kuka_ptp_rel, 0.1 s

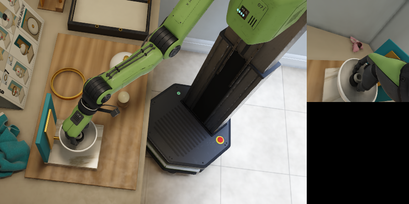R joints 32 -4 62 -58 -6, 663 -110 133, 0 0 -100, 99 11 0, 13, tips -1 26 125, 30 64 125, 6 45 69, -10 42 62. Torso joints 883. Base. Camera 864 253 1357, -37 -23 -90, -76 63 15

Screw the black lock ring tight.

GRIP(1.4)
SET_thumb({thumb_x 1.8, thumb_y -1.0, thumb_z 0.1})
SET_index({index_x -2.4, index_y 0.9, index_z 0.1})
